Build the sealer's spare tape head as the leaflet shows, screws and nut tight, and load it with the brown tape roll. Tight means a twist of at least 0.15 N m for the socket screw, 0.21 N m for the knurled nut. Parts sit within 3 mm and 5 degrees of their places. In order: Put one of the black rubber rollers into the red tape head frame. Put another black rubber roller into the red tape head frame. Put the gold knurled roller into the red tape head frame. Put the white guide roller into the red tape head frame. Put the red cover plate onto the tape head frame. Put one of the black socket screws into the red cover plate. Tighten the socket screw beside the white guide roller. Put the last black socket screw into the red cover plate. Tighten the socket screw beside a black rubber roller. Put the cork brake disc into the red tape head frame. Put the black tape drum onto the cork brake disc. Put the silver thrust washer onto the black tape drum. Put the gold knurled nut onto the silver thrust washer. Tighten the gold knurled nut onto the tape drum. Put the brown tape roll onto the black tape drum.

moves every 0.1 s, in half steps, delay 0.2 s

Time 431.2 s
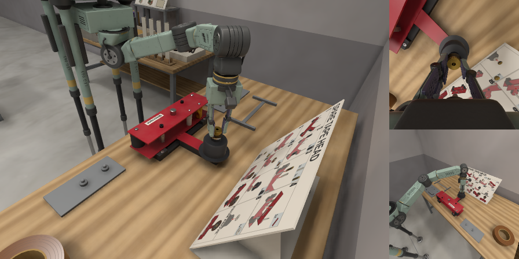C538 R520599380499600500600501498027e494559464

R500500500500578500500
R500500500500580500500
R500500500500578500500
R500500500500578500500
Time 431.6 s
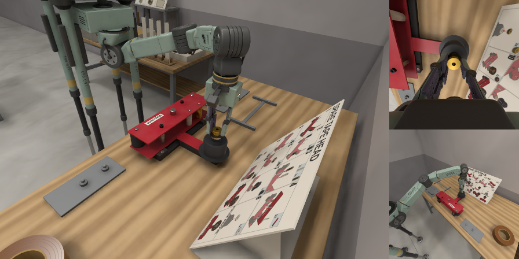C538 R520599380499600501581501441027e494560463

R500500500500578500500
R500500500500580500500
R500500500500580500500
R500500500500580500500
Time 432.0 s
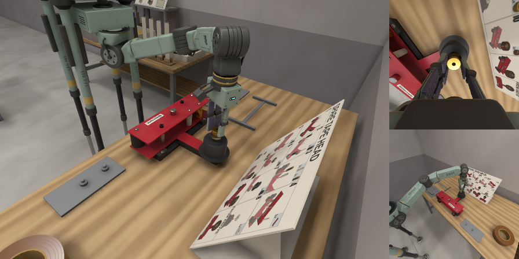C538 R520599380500600501535501406027e495561463

R500500500499580502500
R499500502499580502500
R499500502500580500500
R499500502498580499500
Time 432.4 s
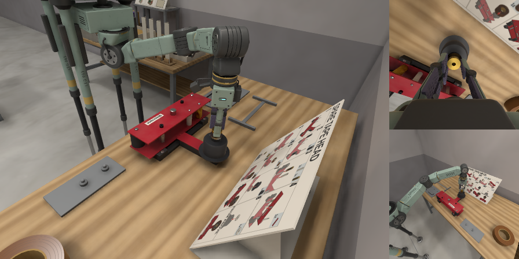C538 R520599380500600501476501403027e495562463

R500500500498578499500
R500500500500560500500
R500500500500530500500
hold
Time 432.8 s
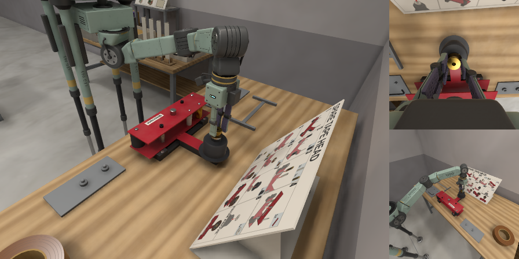C538 R520599381500600500426501432027e495563464

hold
R500500500500500500515
hold
hold
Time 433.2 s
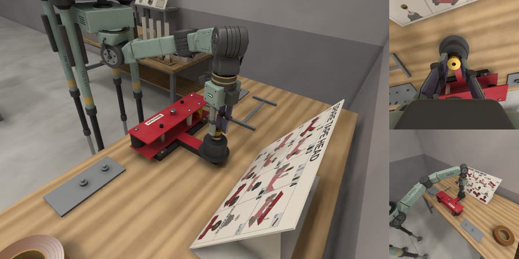C538 R520599381500600500422501438027e495563464

hold
hold
hold
hold
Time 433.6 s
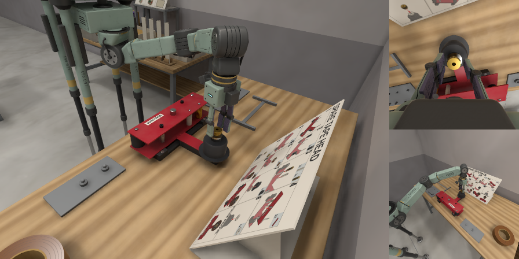C538 R520599381500600500422501438042e495563464

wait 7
R500500500500486500500
R500500500500462500500
R500500500500444500500
R500500500500438500500
R500500500500438500500
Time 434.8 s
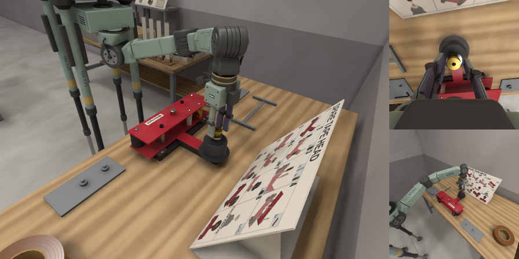C538 R520599381500600500435501424042e495563464

R500500500500438500500
R500500500500440500500
R502500501500438500500
R502498501500440500500
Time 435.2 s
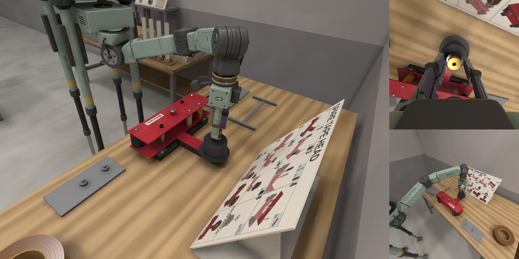C538 R520599381500600501482501402042e495562464

R500498500500440500500
R501500498500440500500
R501500498500438500500
R500500500500438500500
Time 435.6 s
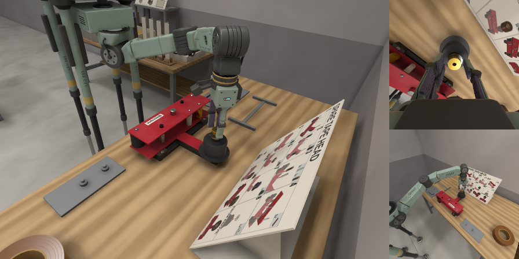C538 R520599381500600501522501402042e495561464

R499500502500438500500
R500500500500438500500
R500500500500438500500
R500500500500438500500
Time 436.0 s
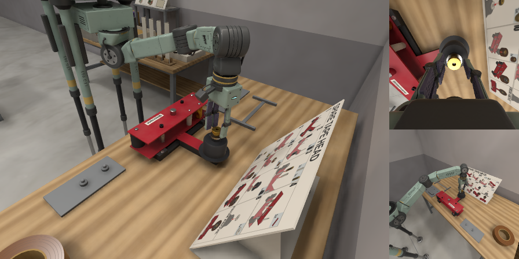C538 R520599381500600501563501423042e494561464

R499500502500440500500
R500500500500440500500
R500500500500440500500
R500500500500440500500
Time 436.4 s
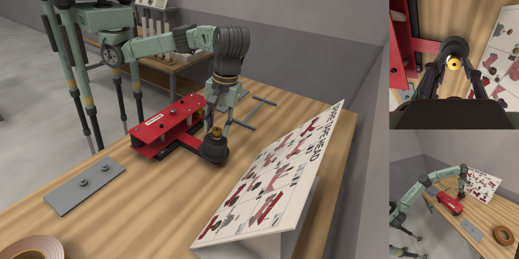C538 R520599381499600501594501465042e494559464

R500500500500440500500
R500500500500438500500
R500500500500440500500
R500500500500438500500
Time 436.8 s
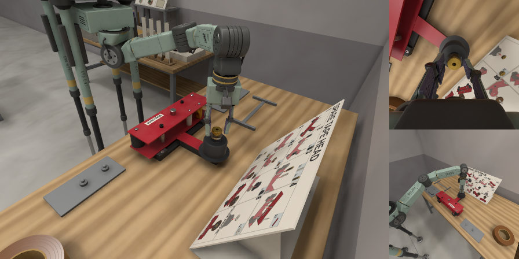C538 R520599381499600500599501510042e494558464

R500500500500438500500
R500500500500438500500
R500500500500454500500
R500500500500478500500
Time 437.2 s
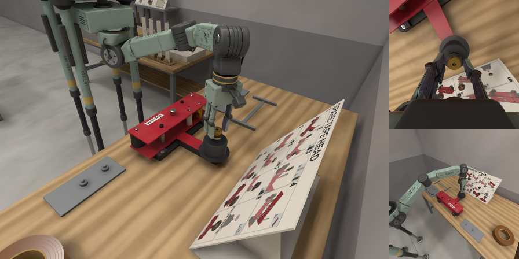C538 R520599381499600500584501554042e494557465

R500500500500494500500
hold
hold
hold
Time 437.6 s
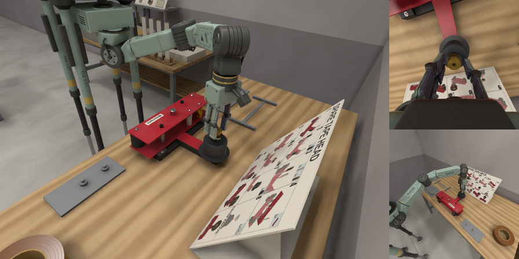C538 R520599381499600500578501562042e494557465

hold
hold
R500500500500500500460
R500500500500500500460
R500500500500500500460
R500500500500500500466
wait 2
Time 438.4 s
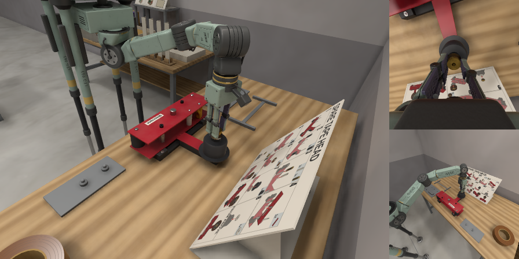C538 R520599381499600500578501562028e494557465

hold
hold
hold
hold
hold
hold
hold
R500500500
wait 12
R500500500500518500500
R500500500500550500500
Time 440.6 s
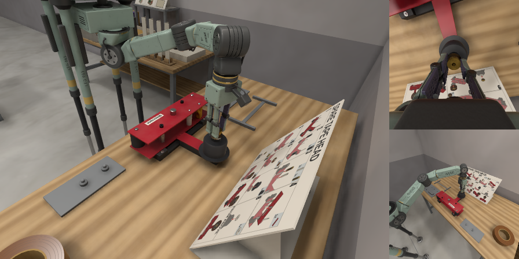C538 R520599381499600500578501562027e494557465

R501500498500572500500
R501500498500580500500
R500500500500580500500
R500500500500578500500
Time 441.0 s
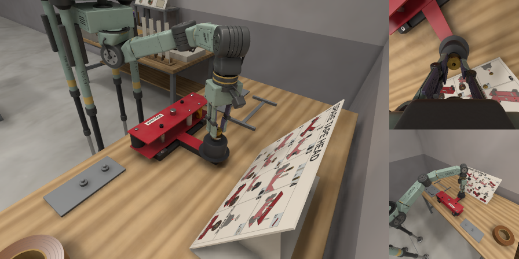C538 R520599381499600500594501535027e494558464

R500500500500578500500
R500500500500580500500
R500500500500578500500
R500500500500578500500
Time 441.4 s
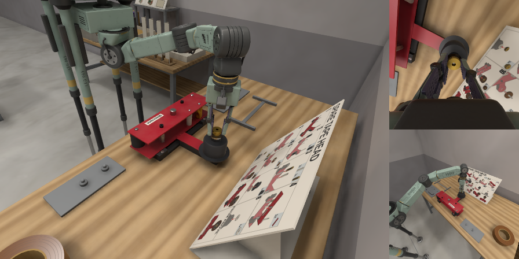C538 R520599381499600501597501475027e494559464

R500500500500580500500
R500500500500580500500
R500500500500580500500
R500500500500578500500
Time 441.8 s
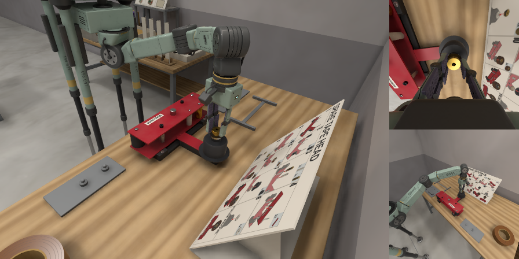C538 R520599380500600501560501420027e494561463

R500500500500578500500
R500500500500578500500
R500500500500580500500
R500500500500578500500
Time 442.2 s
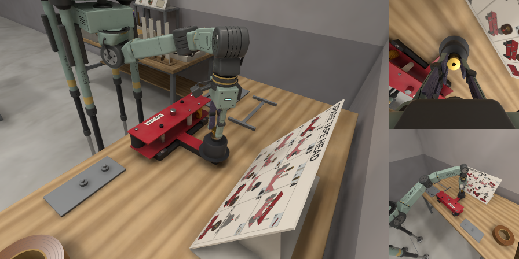C538 R520599380500600501505501400027e495562463

R500500500500578500500
R500500500500578500500
R500500500500578500500
R500500500500562500500
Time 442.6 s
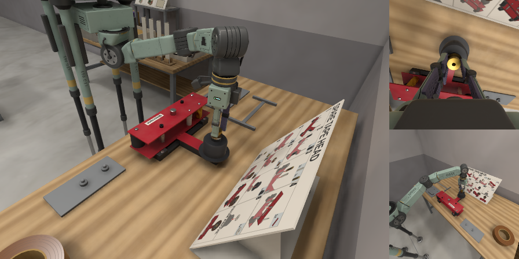C538 R520599380501600501448501414027e495563463

R500500500500530500500
hold
hold
R500500500500500500515
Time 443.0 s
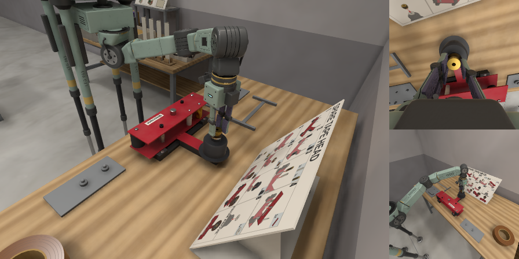C538 R520599381501600500422501438027e495563464

hold
hold
hold
hold
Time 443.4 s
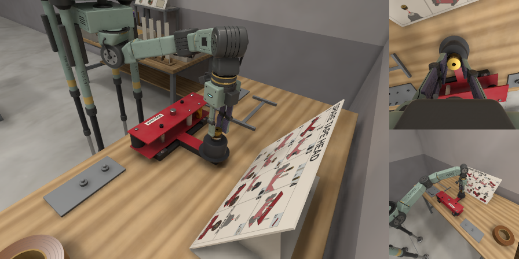C538 R520599381501600500421501438040e495563464

hold
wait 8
R500500500500486500500
R500500500500462500500
R500500500500444500500
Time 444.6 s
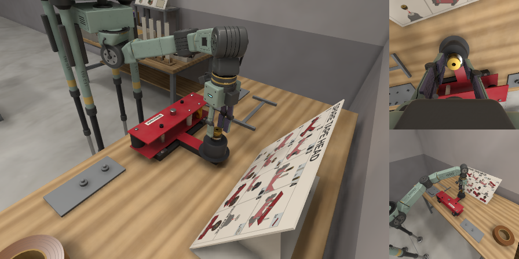C538 R520599381501600500422501437042e495563464

R500500500500440500500
R500500500500440500500
R500500500500440500500
R500500500500440500500
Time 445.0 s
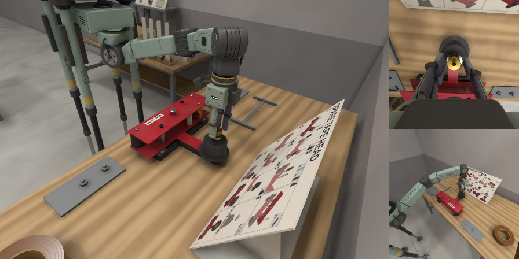C538 R520599381501600501449501414042e495562464

R500500500500440500500
R500498500500438500500
R500498500500438500500
R500500500500440500500
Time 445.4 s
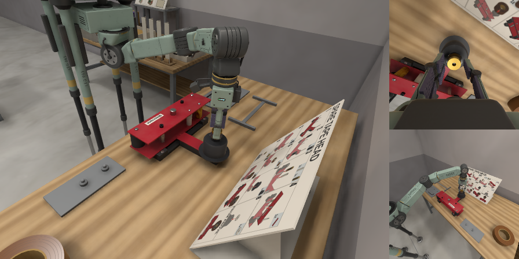C538 R520599381500600501499501400042e495562463

R500500500500438500500
R500500500500438500500
R500500500500438500500
R502500501500440500500
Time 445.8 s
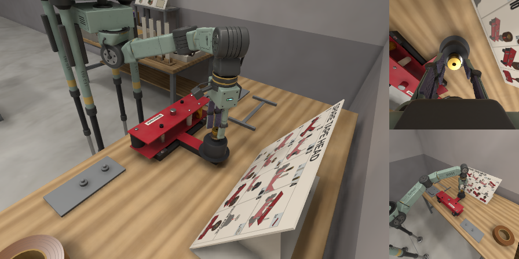C538 R520599381500600501544501410042e494561463

R502500501500440500500
R500500500500440500500
R498500499500438500500
R499500502500438500500
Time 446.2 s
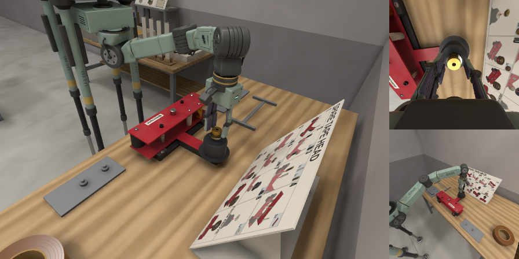C538 R520599381499600501579501439042e494560463

R499500502500438500500
R500500500500440500500
R501500498500440500500
R500500500500440500500
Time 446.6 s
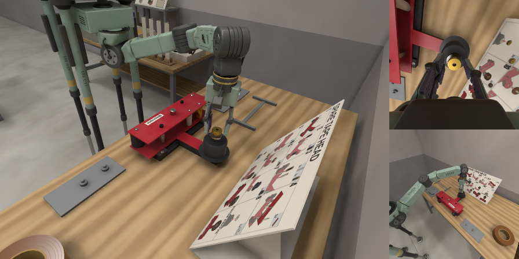C538 R520599381499600501598501482042e494559464

R500500500500438500500
R502500501500438500500
R500500500500438500500
R500500500500438500500
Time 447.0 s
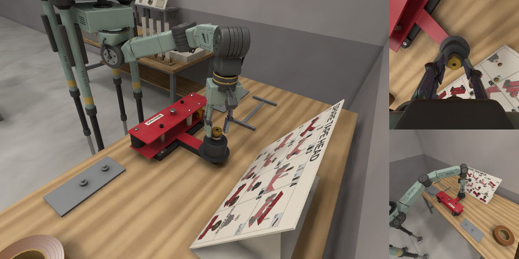C538 R520599381499600500596501527042e494558464

R500500500500454500500
R500500500500478500500
hold
hold
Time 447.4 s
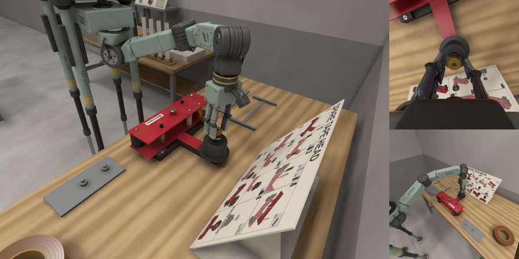C538 R520599381499600500579501561042e494557465

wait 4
R500500500500500500460
R500500500500500500460
R500500500500500500460
R500500500500500500464
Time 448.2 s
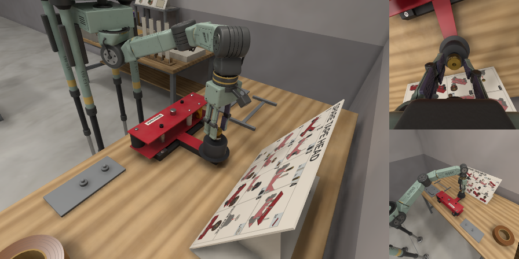C538 R520599381499600500578501562040e494557465

hold
hold
hold
hold
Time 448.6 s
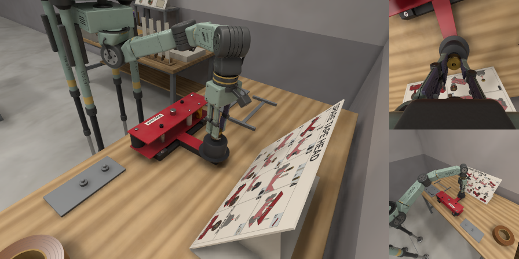C538 R520599381499600500578501562027e494557465

R500500500
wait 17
R500500500500518500500
R500500500500550500500
R500500500500572500500
